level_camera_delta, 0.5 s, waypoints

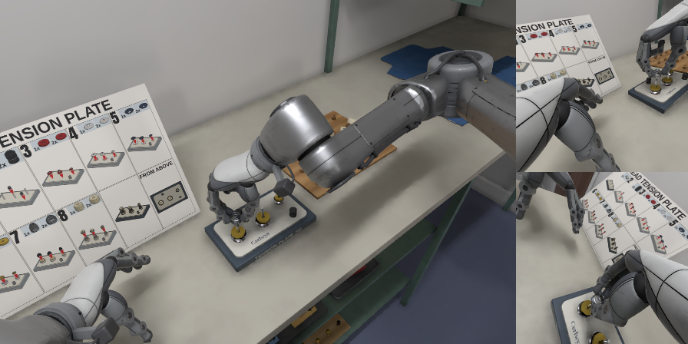R -62 504 426, 0 100 0, -97 0 22, 16, tips 16 34 134, 26 66 135, 7 66 135, -11 44 64. L -206 523 277, 38 89 26, 31 15 -94, 104, tips 9 10 133, 25 -112 135, 6 -113 135, -11 -113 131. Base. Camera 601, -3 68 73, 100 4 0

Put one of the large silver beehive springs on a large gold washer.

R500505500500500500486t501506498i499496499m500498499r500501500 L500500500500500500500
